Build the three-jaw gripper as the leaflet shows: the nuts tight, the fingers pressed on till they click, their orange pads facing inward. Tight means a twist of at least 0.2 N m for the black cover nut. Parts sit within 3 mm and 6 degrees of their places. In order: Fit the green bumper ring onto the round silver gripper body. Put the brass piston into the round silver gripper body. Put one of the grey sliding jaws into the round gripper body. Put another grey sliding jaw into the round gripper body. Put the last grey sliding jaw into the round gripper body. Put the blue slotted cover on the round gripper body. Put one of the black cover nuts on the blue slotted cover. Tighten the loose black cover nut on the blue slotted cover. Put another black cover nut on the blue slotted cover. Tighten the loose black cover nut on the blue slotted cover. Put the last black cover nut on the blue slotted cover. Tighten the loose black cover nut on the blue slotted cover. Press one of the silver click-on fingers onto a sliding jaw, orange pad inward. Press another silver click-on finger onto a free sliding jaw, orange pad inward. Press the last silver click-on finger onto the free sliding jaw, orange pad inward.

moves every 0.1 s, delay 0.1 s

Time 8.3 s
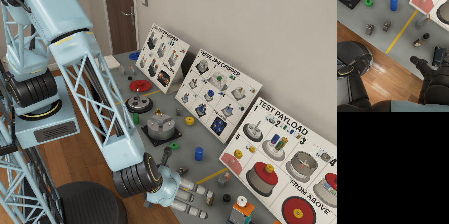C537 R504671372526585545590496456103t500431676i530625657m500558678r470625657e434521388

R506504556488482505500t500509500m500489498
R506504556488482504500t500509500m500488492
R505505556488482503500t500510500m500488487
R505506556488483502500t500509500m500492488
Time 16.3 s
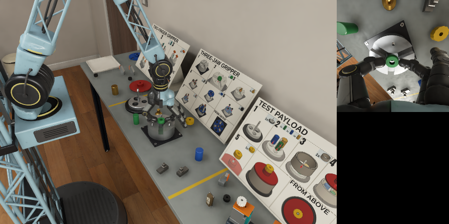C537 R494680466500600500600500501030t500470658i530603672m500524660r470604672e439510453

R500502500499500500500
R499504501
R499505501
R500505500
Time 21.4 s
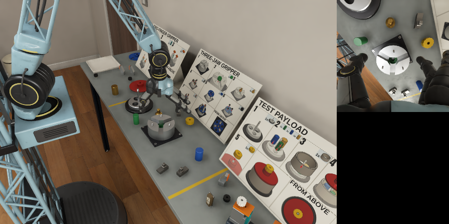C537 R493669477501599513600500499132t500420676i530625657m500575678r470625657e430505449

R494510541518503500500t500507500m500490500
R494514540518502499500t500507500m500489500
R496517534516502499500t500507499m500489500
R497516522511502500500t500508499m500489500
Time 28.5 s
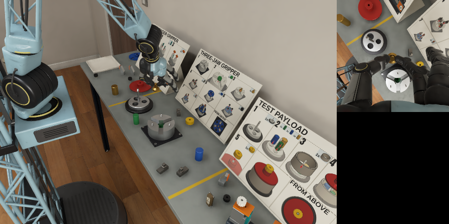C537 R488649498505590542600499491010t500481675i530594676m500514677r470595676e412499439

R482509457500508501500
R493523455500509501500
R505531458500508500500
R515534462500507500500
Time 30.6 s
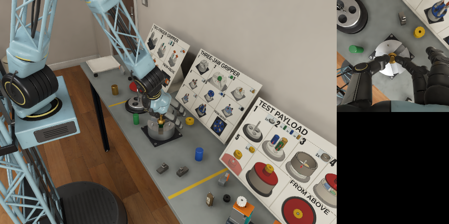C537 R494672466514590540595500468010t500481675i530594676m500514677r470595676e431508422

R500506499
R500504500
hold
hold
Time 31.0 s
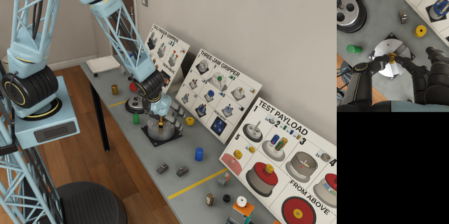C537 R494675466514590540595500468010t500481675i530594676m500514677r470595676e434509420

hold
R500502500
R500505500
R500507500
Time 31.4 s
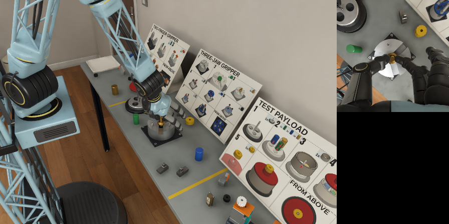C537 R494675466514590540595500468010t500481675i530594676m500514677r470595676e434510420

R500507500t500510496m500486494r500499500
Rt500503499m500495498
Rt500499500m500501500r500501500
Rr500501500
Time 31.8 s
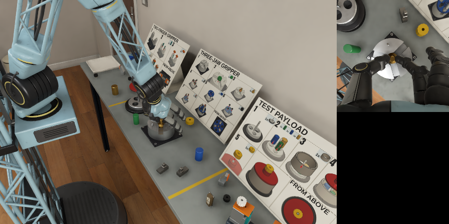C537 R494678466514590540595500468011t500480675i530594676m500515678r470594676e437512418

Rt500499500
Rt500499500m500500499
Rt500497500i500502499m500503500r500502499
Rt500494500i500511495m500507500r500511494
Ri500516491m500507500r500517490
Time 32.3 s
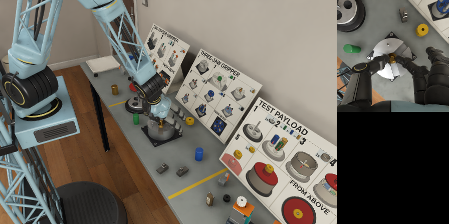C537 R494677466514590540595500468015t500478676i530594676m500516677r470596676e437511418

Rt500497500i500520488r500516490
Ri500519488r500515490
Ri500514490m500502501r500511492
Ri500508494r500509493
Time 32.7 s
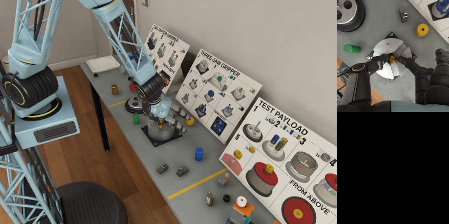C537 R494677466514590540595500468026t500474676i530616664m500523677r470615665e437511418

Rr500506495
hold
R500499500i500500499
R500491500
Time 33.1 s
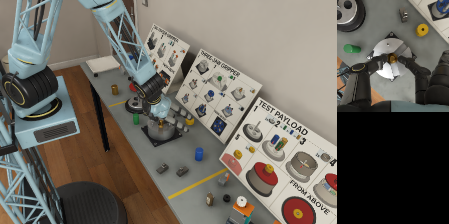C537 R494677466514590540595500468026t500474676i530624657m500523678r470624658e437511418

R499483501i500502498
R499485501e486489515
Re494495513
R501500500e500498511
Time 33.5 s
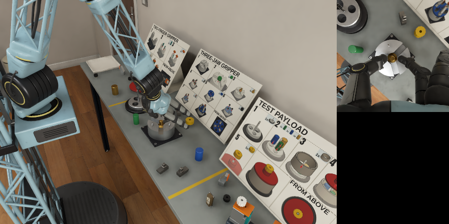C537 R494672466514590540595499468027t500474676i530622660m500524678r470624657e432508422

Re501498511
Re501498512
Re500498512
Re500498511
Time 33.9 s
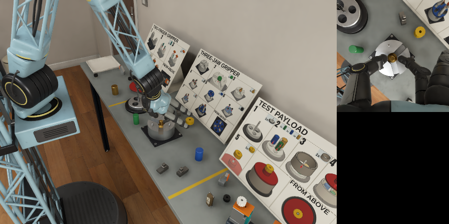C537 R494672466514590540595500468027t500474676i530623658m500524678r470624657e432507426

Re500498511
Re500499512
Re500499512
Re500499511
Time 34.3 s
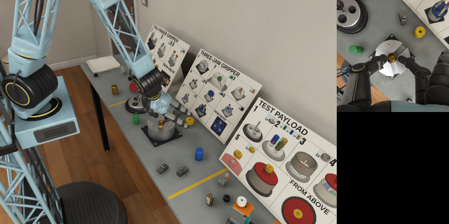C537 R494672466514590541595500468027t500474676i530623658m500524678r470624657e432507431

R499496501t500501500i500501498m500498500e497497512
R497482506t500502500i500501499m500496499r500499500e480489516
R494465511500501500500t500506498i500499501m500489496r500495504e462483518
R489454515t500501500i500503497m500499500r500501499
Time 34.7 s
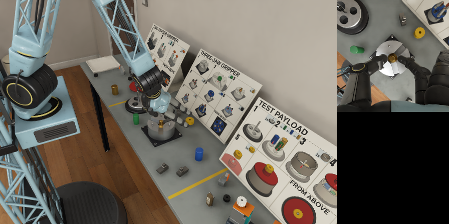C537 R494670467514590541595500468025t500474676i530621660m500522678r470624658e429505436

R486451516500502500500i500504496m500503501
R483451514501502500500i500504496m500505502
R480451512501503500500i500505496
R478451509501504500500
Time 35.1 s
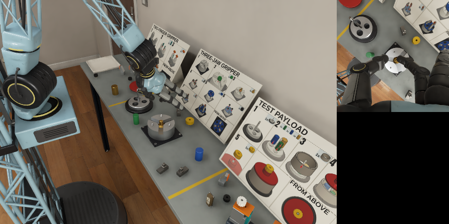C537 R488650473516590540594499466022t500476675i530621660m500521678r470624657e405497442

R477452505502504500500i500503497
R475455501502505500500
R475458495502506500500
R475461485503508500500
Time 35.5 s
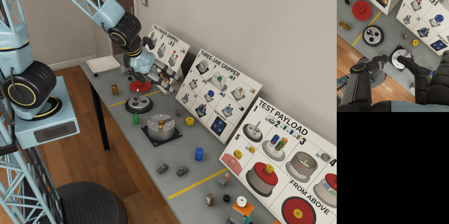C537 R479630475519589541591499459022t500476675i530625657m500522678r470625657e377494444

R478466474504510499500
R488480461503511499500e463505498
R499496452503510499500
R511512450503509499500
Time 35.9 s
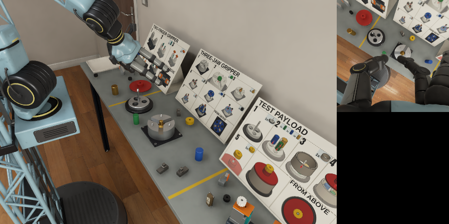C537 R470616465527587542585499447022t500476675i530625657m500522678r470625657e353496445

R517521452502508499500
R520526456501507499500
R523529457501507499500
R525531459501506499500
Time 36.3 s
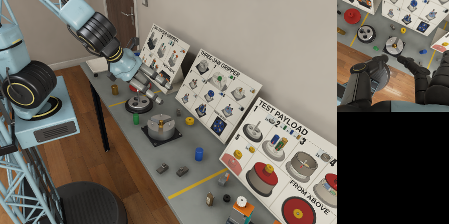C537 R476623446533585542578500438022t500476675i530625657m500522678r470625657e364495442

R525532462500506499500
R526534465500505499500
R526535466500505499500
R527536467500505499500
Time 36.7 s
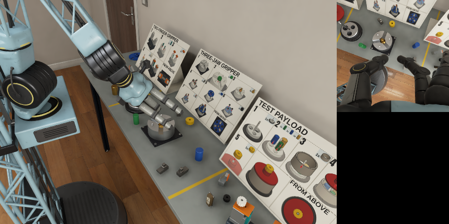C537 R485634432537584541574500433022t500476675i530625657m500522678r470625657e389494438

R527537468500505499500
R527539470500504499500
R527540472500504499500
R527542474500504499500
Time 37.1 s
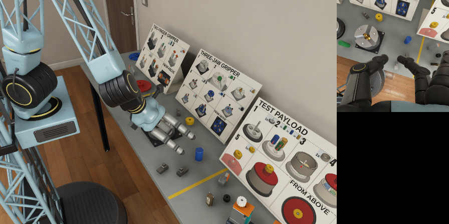C537 R498651417540583539570501428022t500476675i530625657m500522678r470625657e416500432

R526543476500503498500
R525544480500502498500
R522542484500502499500e542529475
R516535490e529523476
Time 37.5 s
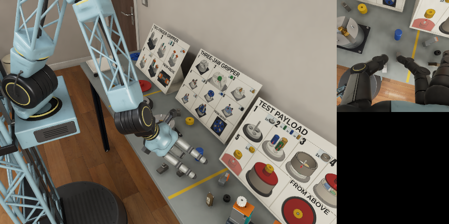C537 R509668408542582539567500426022t500476675i530625657m500522678r470625657e438511423

R511525494e519517482
R506514498e510509490
hold
hold
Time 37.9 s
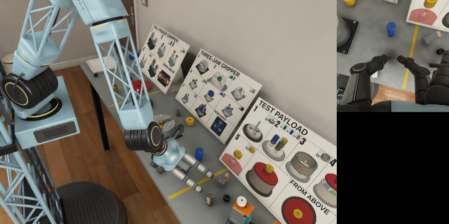C537 R514679405543582538566500425022t500476675i530625657m500522678r470625657e448519416

hold
hold
R500507500500501500500
R499515500500502500500
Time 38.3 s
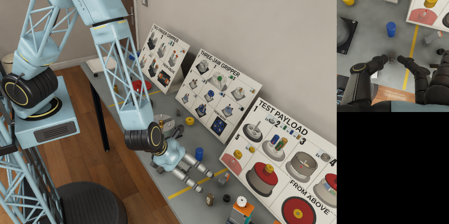C537 R514679405543582538566500425022t500476675i530625657m500522678r470625657e448519415

R499519500
R500517500
R500513500
R500510500
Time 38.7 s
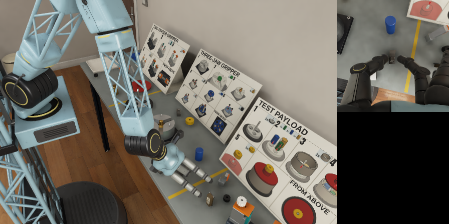C537 R514686405544582537565500424022t500476675i530625657m500522678r470625657e452523413

R500506500
hold
hold
Rt500501500m500498500
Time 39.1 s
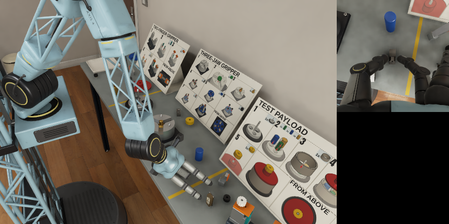C537 R514688405544582537565500424022t500476675i530625657m500522678r470625657e454525412

Rt500504500m500495500
hold
Rt500504500m500495500
Rt500504500m500495500
Rt500504500m500495500
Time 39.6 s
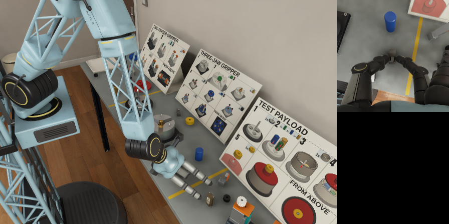C537 R514688405544582537565500424014t500479675i530625657m500517678r470625657e454525412

Rt500504501m500495500
Rt500504501m500495500
Rt500505498i500497502m500491496r500498502
Rt500510495i500493506m500482491r500493506
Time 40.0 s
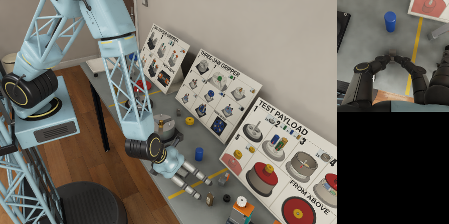C537 R514688405544582537565500424007t500483676i530625657m500513679r470625657e454525412

Rt500515492i500493506m500475486
Ri500492506m500476488r500492506
Rt500516493i500492506m500475488r500492506
Rt500511496i500492506m500483493r500492506
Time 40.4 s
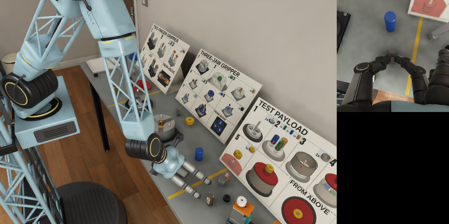C537 R514688405544582537565500424004t500484675i530617663m500511677r470618663e454525412

Rt500507497i500492505m500488495r500492505
R499498500i500492505m500487495r500492505
R500491500i500492505r500492505
R500482500i500492505r500492505
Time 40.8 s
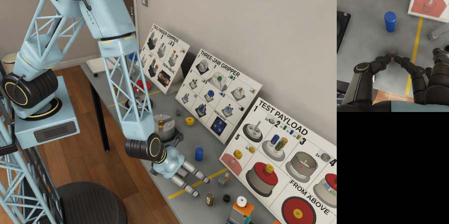C537 R514688405544582537565500424005t500484675i530607670m500512678r470607670e454525412

R500478500t500509497i500492504m500485494r500492504
R499480500i500495502
R500488500t500511496i500497501m500483492r500496502
Rt500513495i500497501m500480491r500497501
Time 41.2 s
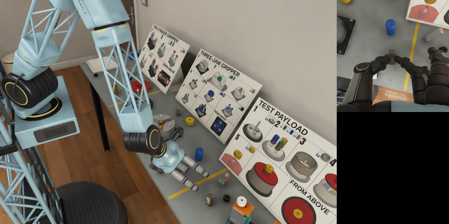C537 R514681405544582537565500424004t500483675i530598675m500511678r470598675e449520415

Rt500514494m500477489
Rt500516493m500475487
Rt500518492m500472485
hold
R500498501
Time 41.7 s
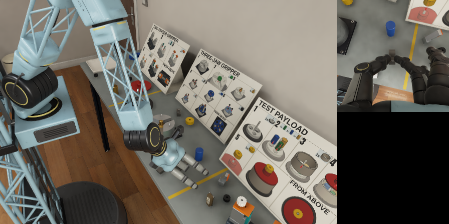C537 R514680405544582537565500424003t500484675i530595676m500511678r470595676e448519415

R497492507500497500500t500517492
R494485516500492500500
R488481530500484500500
R484481541500479500500
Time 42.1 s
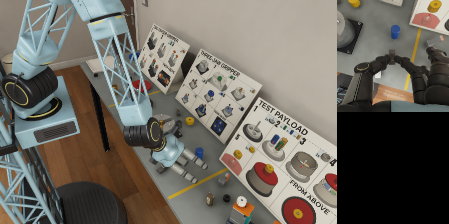C537 R512676409541582540570500429003t500484675i530595676m500511678r470595676e446517417

R482484549500476500500
R481486551500475499500
R481489552501475500500
R480492552501475500500
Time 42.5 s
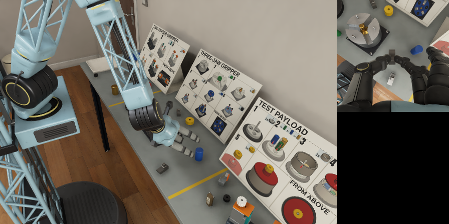C537 R504669429526582551590498456003t500484675i530595676m500511678r470595676e440512424

R481496552501475500500
R482499549501477500500
R486504537500483500500
R491508524500489500500
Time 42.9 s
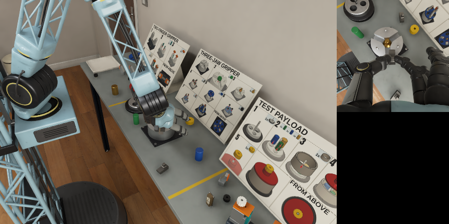C537 R497668447510582557599498484003t500484675i530595676m500511678r470595676e438510430

R496507511
R499503503501498501500
hold
hold
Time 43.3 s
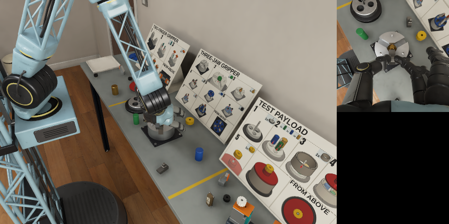C537 R494670454504582558600499495003t500484675i530595676m500511678r470595676e441511432

hold
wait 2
R501503500
R501506500
R501507500501500500500
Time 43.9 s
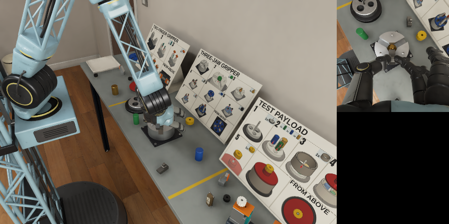C537 R494671454504581558600499495003t500484675i530595676m500511678r470595676e442512432

R500506499
R500506499
R500506500
hold
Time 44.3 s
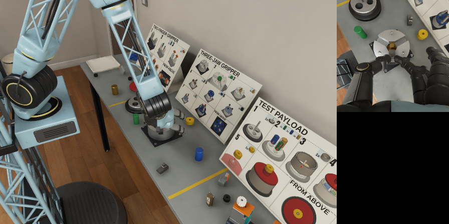C537 R495674454504581559600499495003t500484675i530595676m500511678r470595676e444514431

hold
hold
R500502500
R500505500
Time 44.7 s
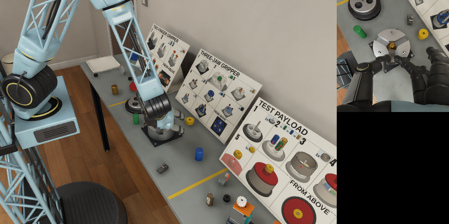C537 R495675454504581559600499495003t500484675i530595676m500511678r470595676e445514430

R500506500
R500505500t500513494m500478489
Rt500504498m500492497
R500501500t500499500m500501500
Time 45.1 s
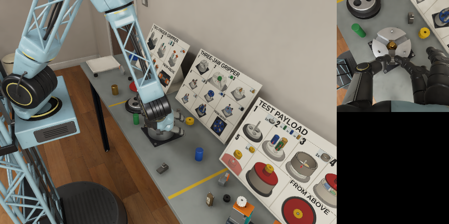C537 R494677454504581559600499495003t500484675i530595676m500511678r470595676e447515430

hold
Rm500501500
Rt500499500
Rt500497500m500502500
Rt500492500i500510495m500508499r500510495
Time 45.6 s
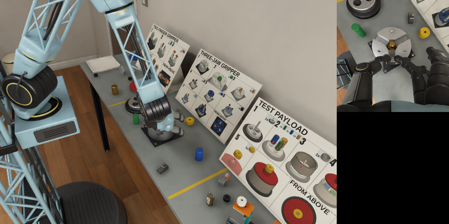C537 R494677454504581559600499495008t500483675i530595676m500514679r470595676e447516430

Rt500491500i500519489r500517491
Rt500491501i500520488r500517490
Ri500518488m500502500r500516489
Rt500495501i500512491r500513490
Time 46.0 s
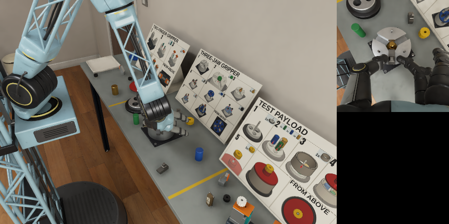C537 R495677454504581559600499495022t500475675i530611667m500521678r470609668e447516430

Ri500508494r500510493
Rt500498500r500506495
Ri500502498
Rr500501499
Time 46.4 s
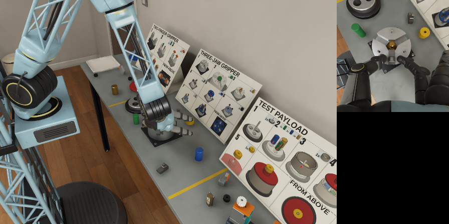C537 R495677454504581559600499495026t500472676i530624657m500521678r470623658e447516430

Rt500500501r500501499
Rt500501501
hold
Rt500501500
R500496501t500501500
R500485501t500502500
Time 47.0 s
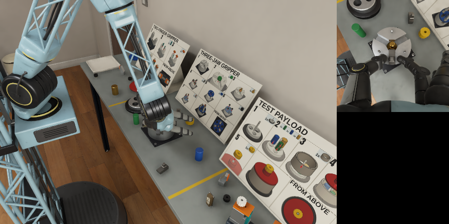C537 R494677454504581559600499495025t500473676i530624657m500521678r470624657e447516430

R500477494498504500500t500501500
R501477480493511500500t500502500m500501501
R502485465490519502500
R502494455488523504500
